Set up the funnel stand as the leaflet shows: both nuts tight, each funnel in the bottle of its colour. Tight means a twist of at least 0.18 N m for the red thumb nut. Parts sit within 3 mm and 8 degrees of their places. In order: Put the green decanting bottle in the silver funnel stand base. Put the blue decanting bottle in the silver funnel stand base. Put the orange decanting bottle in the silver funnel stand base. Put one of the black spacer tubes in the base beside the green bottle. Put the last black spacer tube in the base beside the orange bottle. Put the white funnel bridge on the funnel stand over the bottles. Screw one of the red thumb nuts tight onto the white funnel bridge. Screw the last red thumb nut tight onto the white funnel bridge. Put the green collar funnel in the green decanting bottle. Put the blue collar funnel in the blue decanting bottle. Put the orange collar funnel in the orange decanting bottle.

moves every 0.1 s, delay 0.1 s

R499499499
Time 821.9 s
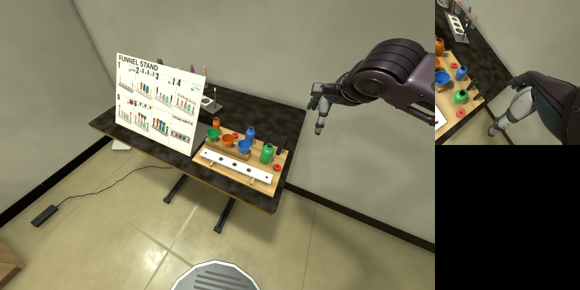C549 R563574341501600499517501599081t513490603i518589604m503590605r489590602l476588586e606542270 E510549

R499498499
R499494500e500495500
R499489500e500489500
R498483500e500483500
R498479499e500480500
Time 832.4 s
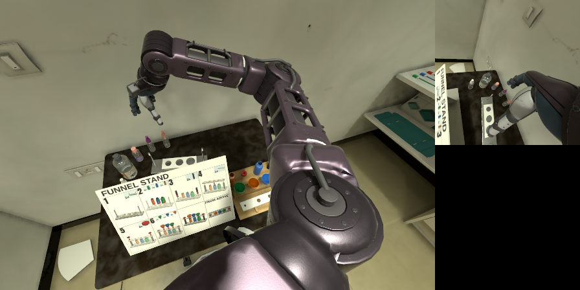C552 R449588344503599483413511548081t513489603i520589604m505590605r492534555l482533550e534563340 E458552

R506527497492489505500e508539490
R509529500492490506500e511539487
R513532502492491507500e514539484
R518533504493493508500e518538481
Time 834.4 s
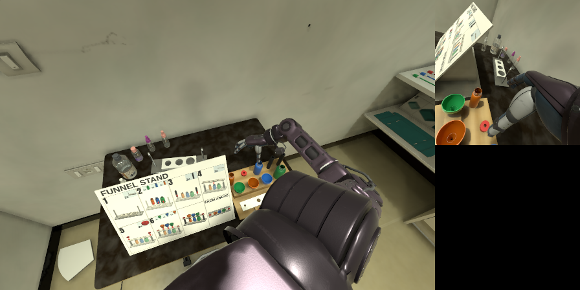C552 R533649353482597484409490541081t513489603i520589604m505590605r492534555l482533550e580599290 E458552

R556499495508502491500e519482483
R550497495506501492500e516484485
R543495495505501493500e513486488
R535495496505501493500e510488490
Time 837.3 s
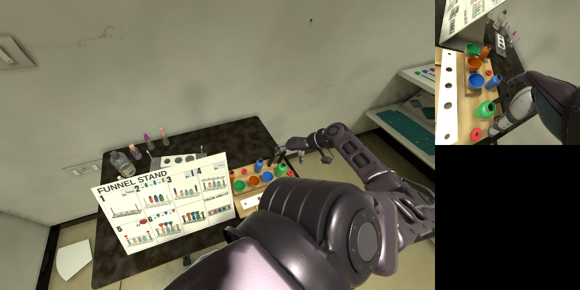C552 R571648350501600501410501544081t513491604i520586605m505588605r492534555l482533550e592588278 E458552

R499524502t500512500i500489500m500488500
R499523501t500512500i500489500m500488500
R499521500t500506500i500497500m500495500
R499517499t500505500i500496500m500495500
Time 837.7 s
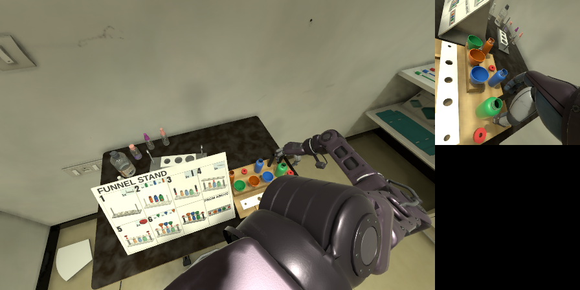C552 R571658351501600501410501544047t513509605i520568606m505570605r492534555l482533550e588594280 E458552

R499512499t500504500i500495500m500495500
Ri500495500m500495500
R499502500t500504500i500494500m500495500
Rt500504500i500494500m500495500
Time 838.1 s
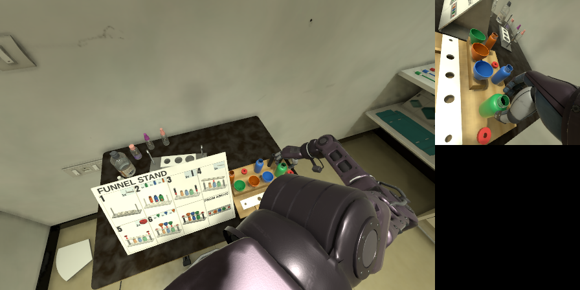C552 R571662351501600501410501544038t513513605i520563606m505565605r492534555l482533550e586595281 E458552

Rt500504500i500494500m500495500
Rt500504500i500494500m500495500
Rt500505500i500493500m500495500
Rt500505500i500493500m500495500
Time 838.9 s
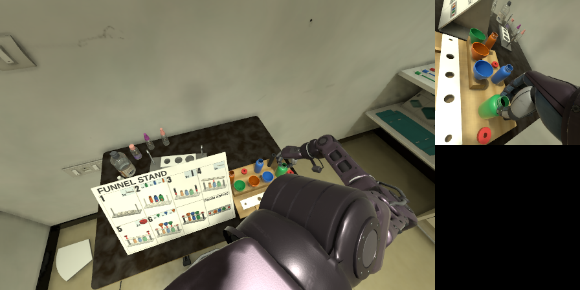C552 R571663351501600501410501544018t512521605i520551607m505553605r492534555l482533550e586595281 E458552

Rt501507499i499493499m500498499
Rt501513498i499491498m500498498r500500497l501501498
hold
Rt501513497m500497498l501500498
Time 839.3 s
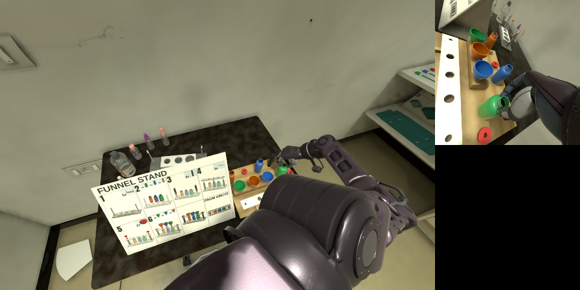C552 R571663351501600501410501544015t512522605i521550606m505550605r492534554l482533549e586595281 E458552

Rr500500498l500500498
Ri498492497r500500498
Rm499496498r500500498l500500498
R498498500t502513497r500500498
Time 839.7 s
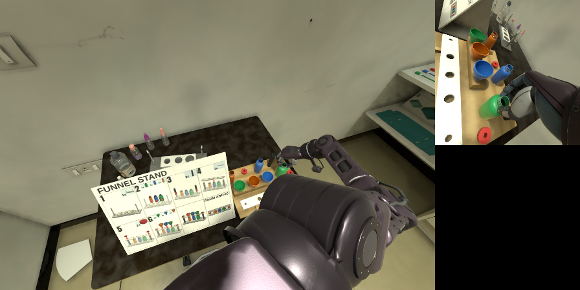C552 R571663351501600501410501544015t512522605i521549606m505550605r492534551l482533546e586595281 E458552

R498490499r500500498l500501498
R498480499500499500500r500500498
R495469498500498501500i498491497r500501498l500501498
R491461496499497501500t503514497
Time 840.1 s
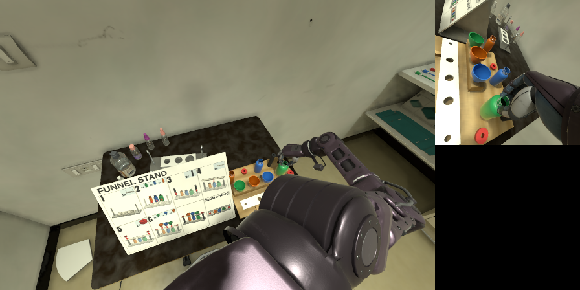C552 R570656351501600502410500543015t512522605i521550606m505550604r492534549l482534544e589592279 E458552

R484455495499496503500t503515496i498490497r500501499l500501499e513480495
R476452496499496505500m500495499r500501499
R465456496499497507500m500495498
R456462496499498508500i497489496r500501499
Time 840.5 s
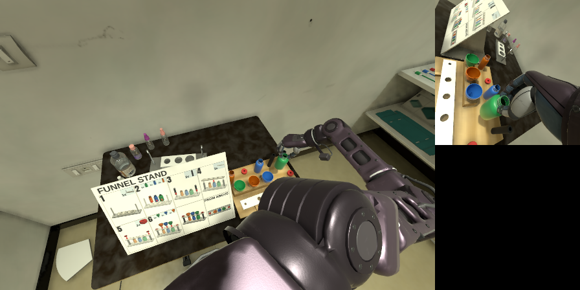C552 R561638349496600501408496539014t513523605i521550606m505550605r492535547l482535543e593586277 E458552

R449472497499498508500
R445482498499498508500
R442491499499498508500
R440496499499498508500e493505518
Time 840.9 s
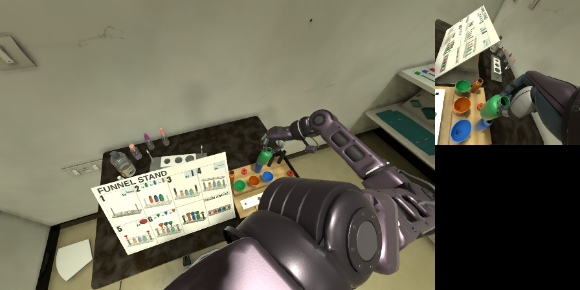C552 R540629348485599499408487536014t513523605i520550606m505550605r492536547l482535543e592587280 E458552

R439500499499497506500
R438502499500495504500
R438501501500494502500
R437500503501493500500
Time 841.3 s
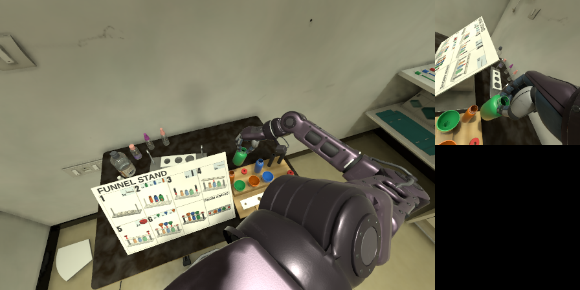C552 R519630347480598497407482532014t513523605i520550606m505550605r492536547l482535543e589588288 E458552

R437500506501492498500
R439501508501491496500t501515496m500496499
R443503512502491494500e461504546
R445505517503491493500e451517539
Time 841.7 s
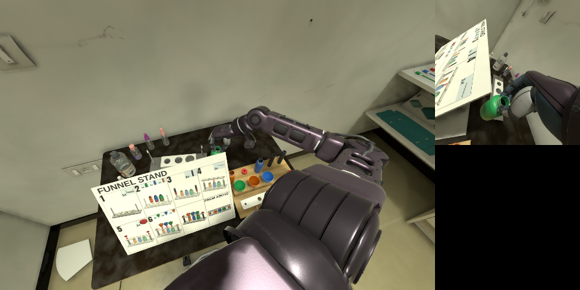C552 R493630350486599495403487519014t512523605i520550606m505550605r492536547l482535543e576586311 E458552

R446507523504490493500e440525533
R447509528504489493500
R451518529504489494500
R458528527504490494500
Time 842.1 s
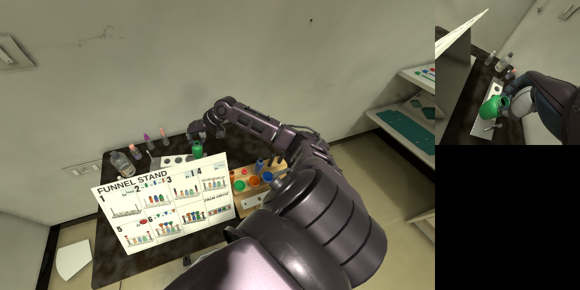C552 R473635360496600498400496505014t512523605i520550606m505550605r492536547l482535543e552595322 E458552

R471536521503491495500
R484539515503493497500
R494537509502495499500
R500531504502497499500
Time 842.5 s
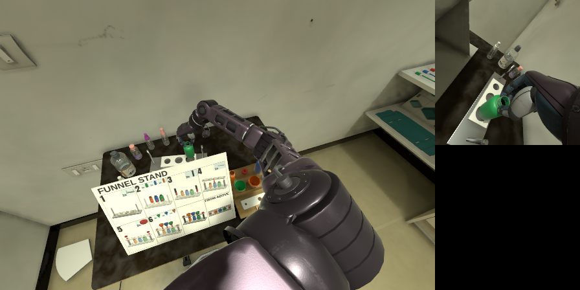C552 R466649367500600500400500495014t512523605i520550606m505550605r492536547l482535543e536599324 E458552

R501519501
hold
hold
hold
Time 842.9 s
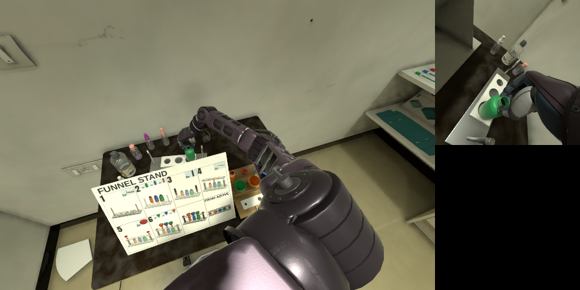C552 R466654367501600502400501493014t512523605i520550606m505550605r492536547l482535543e533600323 E458552

hold
hold
R501499499
R502499498
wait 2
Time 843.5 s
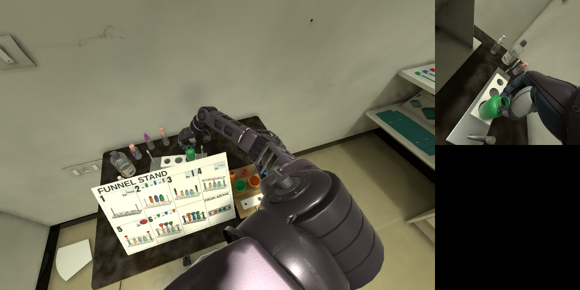C552 R466654367501600502400501494014t512523605i520550606m505550605r492536547l482535543e534600323 E458552

hold
R495499500499500500500
R491499500498500501500
R492499499
hold
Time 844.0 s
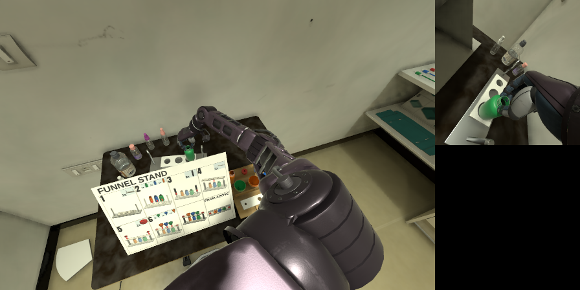C552 R465654368500600500400500494014t512523605i520550606m505550605r492536547l482535543e532600324 E458552

R499499499
hold
R500499499
R500500499
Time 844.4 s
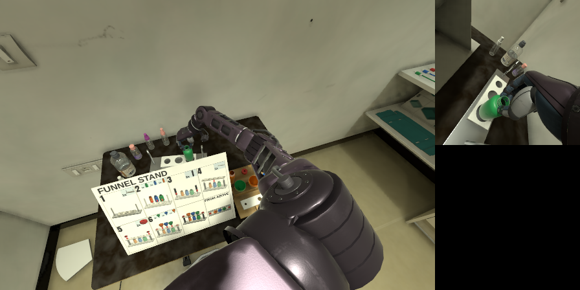C552 R464654367500600500400500493014t512523605i520550606m505550605r492536547l482535543e531600324 E458552

R501503499
R501505499
R501505499
R500505499
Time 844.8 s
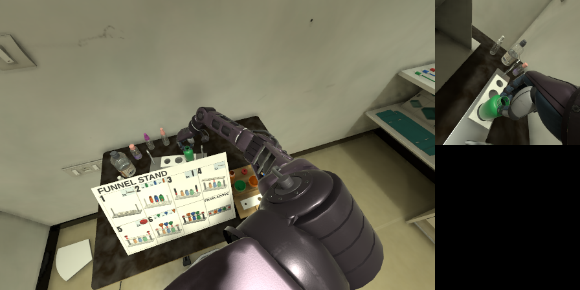C552 R464655368500600500400500493014t512523605i520550606m505550605r492536547l482535543e531600324 E458552

R500506499
R499506499
R499505499
R500505499
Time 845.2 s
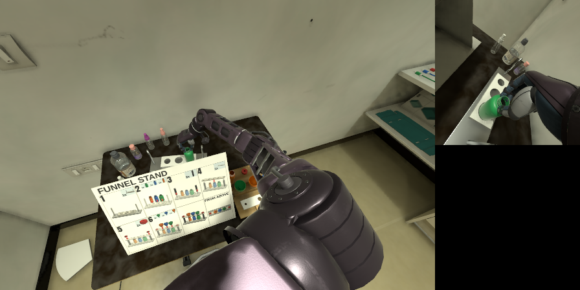C552 R464658368500600500400500493014t512523605i520550606m505550605r492536547l482535543e530601323 E458552

R500505498
R500505498
R500505498
R500504499
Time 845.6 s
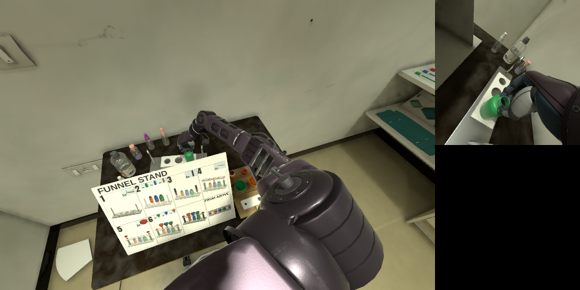C552 R464661367500600500400500494014t512523605i520550606m505550605r492536547l482535543e529602323 E458552

R500502499
R500501499
hold
hold
R500500499
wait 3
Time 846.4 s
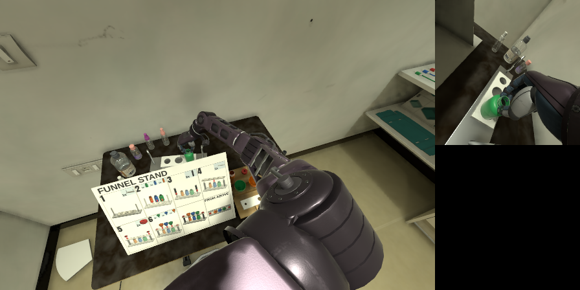C552 R464661368500600500400500494014t512523605i520549606m505550605r492536547l482535543e529602323 E458552

R499500499
hold
Rt501510498i499493498m500497499
R500499499t500502500i500498500m500499500
R500499499499500500500t500499500i500502500m500502500
Rt500497500i500504500m500504500
Rt500494499i500508499m500508499r500500501l500500501
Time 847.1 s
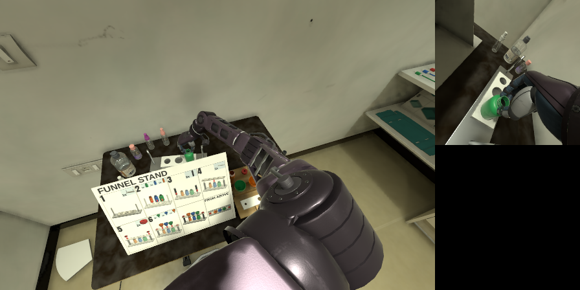C552 R464661367500600499400500494018t512521605i520551607m505551605r492536547l482535543e529602323 E458552

Rt501490499i499514499m500511500r500499504l500498502
Rt501496500i499510499r500499503l501497503
Ri500505499r500499505l500499503
Rt500502500l500500502
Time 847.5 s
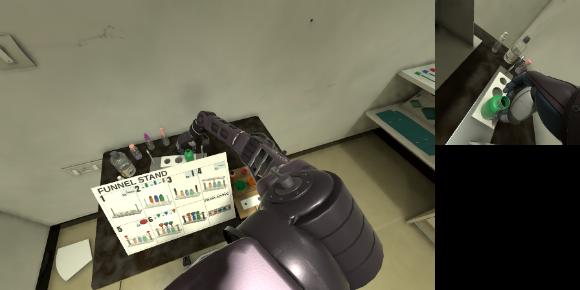C552 R464661367500600499400500494037t513514605i520563605m505562605r492535550l482533545e529602323 E458552

Rt500502500i500499500l500500501
R500499499r500500502l500500501
R500498499l500500501
R500495499t500499500i500501500m500501500l500500501
R500488499t500499500r500499501l501499503
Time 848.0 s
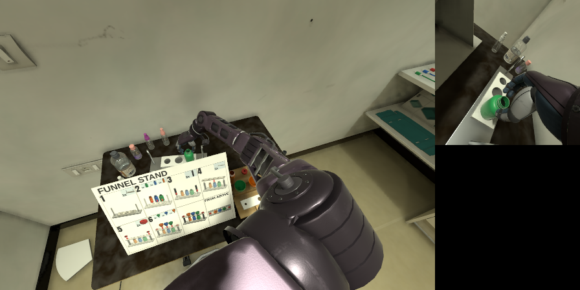C552 R464660367500600499400500494035t513516605i520563605m505563605r492534554l481533548e529602323 E458552

R502479499
R508469499
R518464499
R532464499501499500500
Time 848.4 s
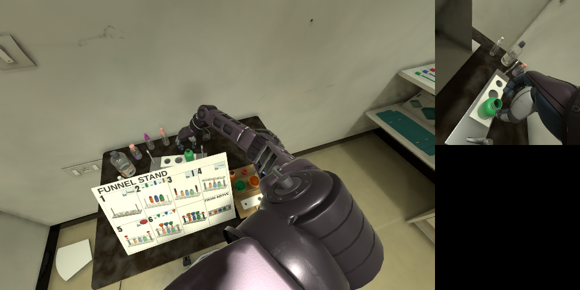C552 R466651368500600499400500494036t513515605i520564605m505564605r492534555l482532550e533600324 E458552

R545469498
R555480496
R558491494
R560497493
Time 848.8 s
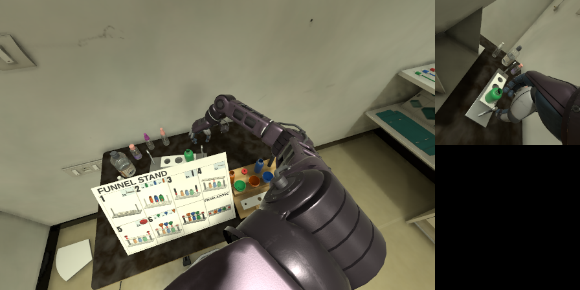C552 R484641367500600500400500493036t513515605i520564605m505564605r492534555l482532550e550595323 E458552

R559499492
R559502491
R558505490
R557508489
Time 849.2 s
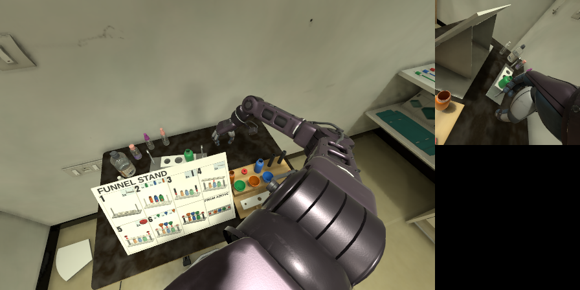C552 R511642364500600500400500493036t513515605i520564605m505564605r492534555l482532550e572585316 E458552

R556511489500500499500
R556514487
R554517486
R549520486500500499500
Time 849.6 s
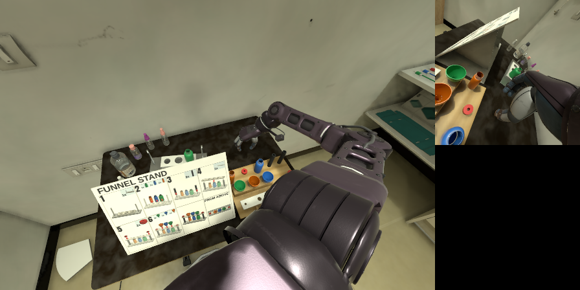C552 R531646360500600501400500493036t513515605i520564605m505564605r492534555l482532550e581581309 E458552

R541522489
R528524491
R515521495500500499500
R505512497
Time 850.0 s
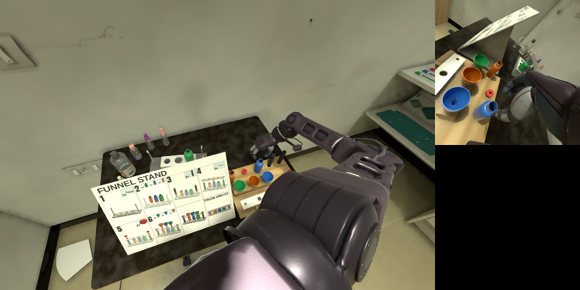C552 R546655356500600501400500493036t513515605i520564605m505564605r492534555l482532550e584585302 E458552

R501504498
hold
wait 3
R499500500
R498500500
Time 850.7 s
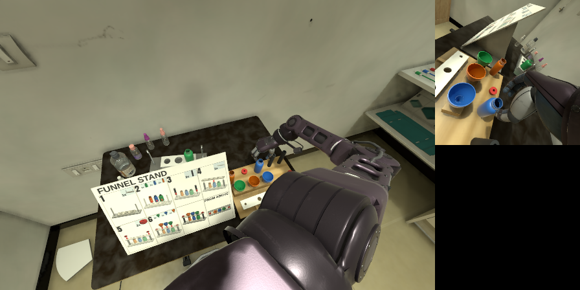C552 R546657356501600501400501493036t513515605i520564605m505564605r492534555l482532550e584586302 E458552

hold
hold
hold
R499506500
R500513499t500506500i500495500m500495500
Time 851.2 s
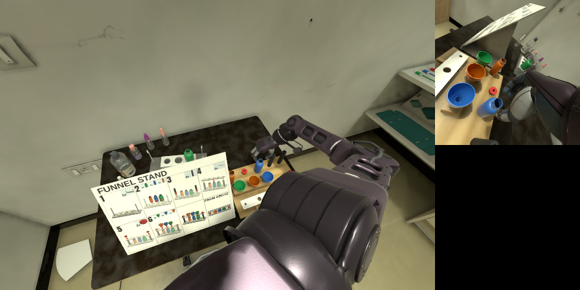C552 R546657356501600501400501493036t513515605i520564605m505564605r492534555l482532550e583586302 E458552

R500515499
R499511499i500495500m500495500
R499506499t500505500i500495500m500495500
R499502499t500504500i500495500m500495500
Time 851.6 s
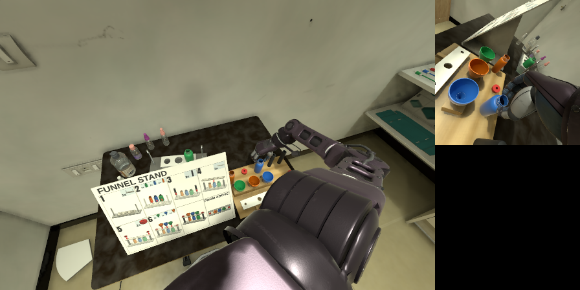C552 R546662356500600501400501493025t513521605i520558605m505558605r492534555l482532550e581589302 E458552

Rt500505500i500495500m500495500
Rt500504500i500495500m500495500
Rt500499500i499500500m500495500
Ri500501500m500495500
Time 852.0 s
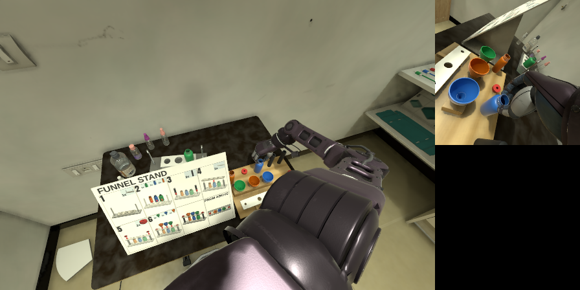C552 R546662356501600501400501493017t512523605i520554606m505552606r492534555l482532550e581590302 E458552

Rt501507498i500497499m500499499
Rt501514496i500494498m500498498r500501498l500501498
Rt500512498i499495499r500500497l501500498
Rt500510498i499494499l501500498
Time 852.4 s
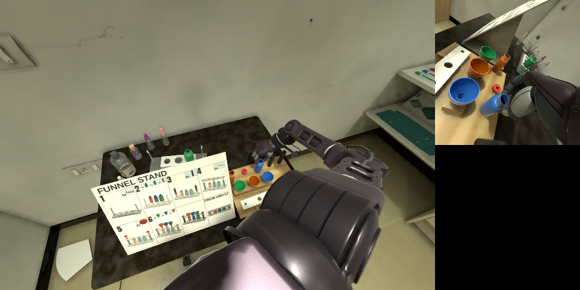C552 R546662356501600501400501493015t512526604i520554605m505551605r492534554l482533549e581590302 E458552

Ri499493498m500496498r500500498l501500498
R499495499t501510497r500500498l500500498
R498486500t502510497r500500498l500500498e507488501
R495475500r500500498l500500498
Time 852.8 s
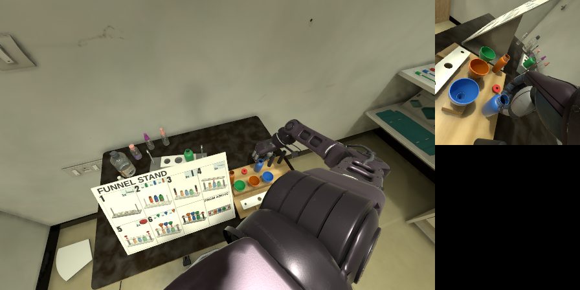C552 R546661356501600501400501493014t512525605i521554605m505551605r492534551l483533547e581589302 E458552

R488468500500499501500
R477464501m500497499r500500498l500500498
R463463501500500503500
R453467501500502504500
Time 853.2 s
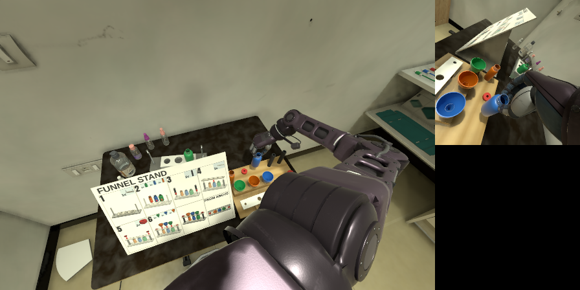C552 R538647356499600501400499492014t512526605i521554605m505551605r492534549l482533544e585580303 E458552

R448472500500503505500t502511497i498492498m500496499r499501499l500501499
R447477499500503505500t502513496m500495498e492493515
R446480498500503505500t502514496i498491498
R444483499500502505500i499491497r500501499l500501500
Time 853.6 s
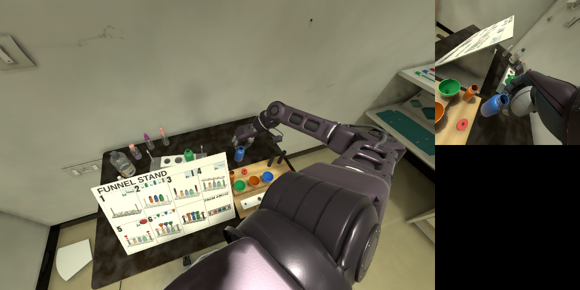C552 R517637356493600501400493496014t513526605i520554606m505551605r491534548l482534543e583578309 E458552

R441485500500501505500
R439486502500500504500r500501499
R439488502500499503500
R439489503500497501500
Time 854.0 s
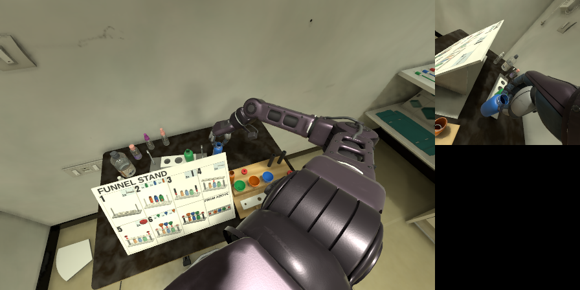C552 R497632356489599501401489497014t513526605i521554605m505550605r492535547l482534543e576580315 E458552

R439490504500495499500
R439490506501494498500
R440490509501492497500
R442495511501491496500
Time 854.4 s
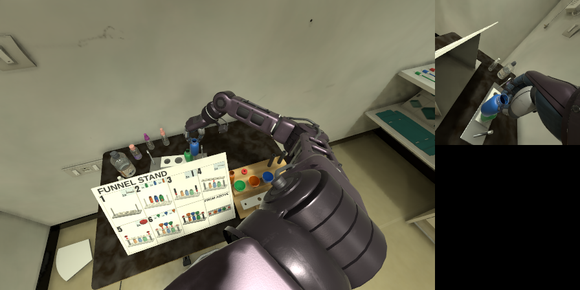C552 R470628359491600500401491488014t513526605i521554605m505550605r492535547l482535543e551591326 E458552

R443505512501490495500e433502517
R451520512502491495500e439498512
R464536512502491496500e446500504
R480547511502492497500
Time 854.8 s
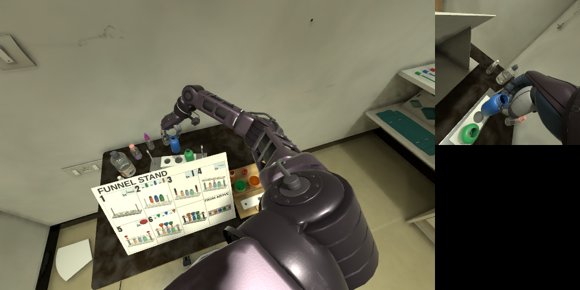C552 R452635364498600500403498475014t513526605i521554605m505550605r492535547l482535543e526591331 E458552

R493549508502493498500
R501543506502496499500
R505534503501498499500
R504522501501499500500
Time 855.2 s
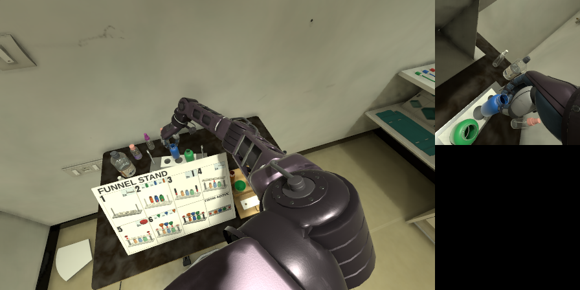C552 R450651367500600501405500469014t513526605i521554605m505550605r492535547l482535543e515593329 E458552

R502510500501499500500
Rt502512496m500497499r500501500l500501499
Rt501510497i498492498m500499500
hold
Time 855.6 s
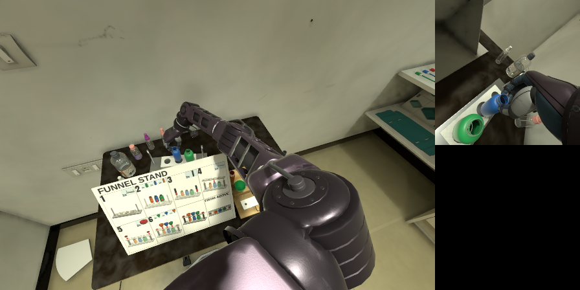C552 R451655367500600502405501467014t513526604i521554605m505551605r492536547l482535543e512593328 E458552

hold
Rm500498499
R501499498
hold
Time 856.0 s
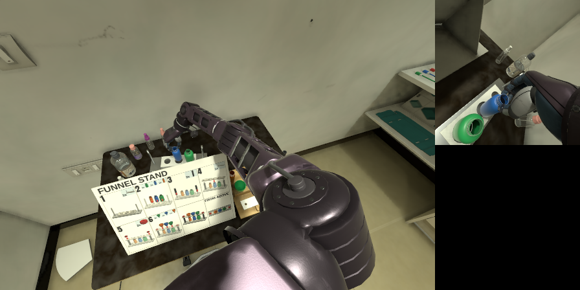C552 R451655367500600502405501467014t513526604i520554606m505551605r492536547l482535542e512593328 E458552

hold
hold
R500500499499500500500
R500502498496500500500
R500503497496500500500
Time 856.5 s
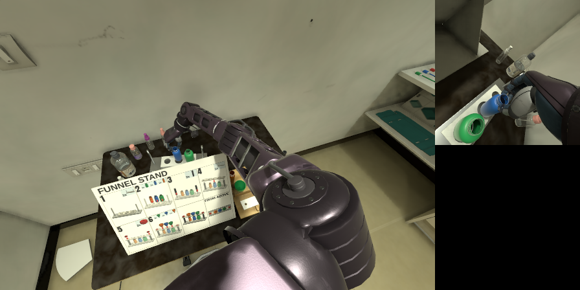C552 R451655367500600501405501468014t513526604i520554606m505551605r492536547l482535542e512593328 E458552

R500503497
R500503498
R500503498
R500504498
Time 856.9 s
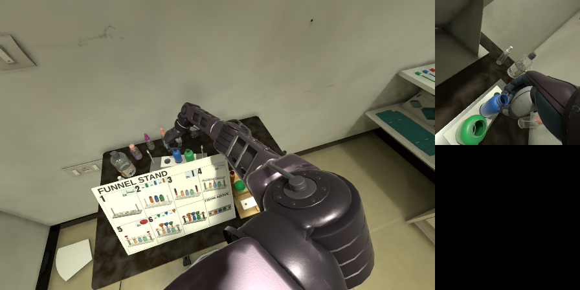C552 R451657367500600498405499467014t513526604i520554606m505551605r492536547l482535542e510593328 E458552

R500505499
R500505499
R500504499
R500504499
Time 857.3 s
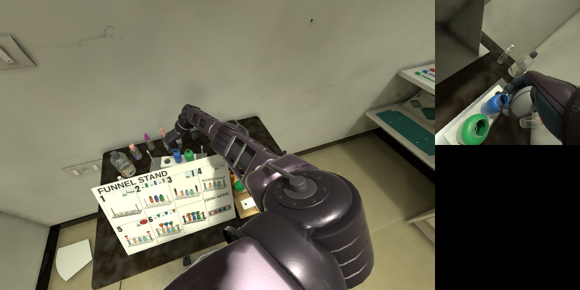C552 R451659367500600498405499468014t513526604i520554606m505551605r492536547l482535542e507592327 E458552

R500504499
R500504498
hold
Rt502509497
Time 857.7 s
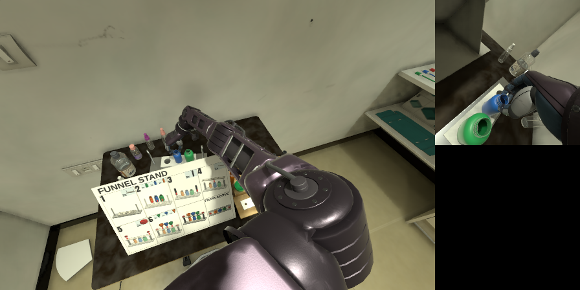C552 R451661367500600498405499468014t513526604i520554606m505551605r492536547l482535542e505592327 E458552

hold
hold
Rt501505499i499496499m500499500
R500499499t499500500i500501500m500501500
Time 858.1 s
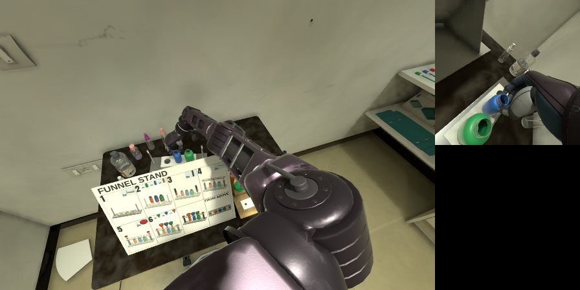C552 R451661367500600498405499468014t513525604i520554606m505551605r492536547l482535542e505592327 E458552

Rt500498500i500502500m500502500
Rt500496500i500504500m500505500
Rt500491500i500509500m500511500r500500501l500499501
Ri500507499r500500503l500498504
